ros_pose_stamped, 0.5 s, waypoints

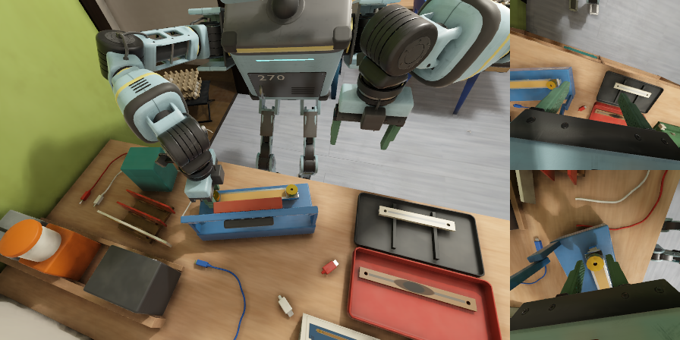R 585 -149 101, 0 0 -100, -99 -12 0, 40. L 490 180 223, 0 0 -100, 9 100 0, 90. Camera 841 56 624, -54 -17 -82, -14 98 -11
right_pose: {position: {x: 0.5848, y: -0.1487, z: 0.1013}, orientation: {x: -0.747, y: 0.665, z: 0.000, w: 0.000}}
right_gripper: {position: 0.0399}
left_pose: {position: {x: 0.4903, y: 0.1799, z: 0.2231}, orientation: {x: -0.043, y: -0.999, z: -0.001, w: 0.001}}
left_gripper: {position: 0.0896}

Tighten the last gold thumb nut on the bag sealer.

right_pose: {position: {x: 0.5847, y: -0.1496, z: 0.1009}, orientation: {x: -0.977, y: 0.211, z: 0.000, w: 0.000}}
left_pose: {position: {x: 0.4902, y: 0.1798, z: 0.2230}, orientation: {x: -0.043, y: -0.999, z: -0.001, w: 0.001}}
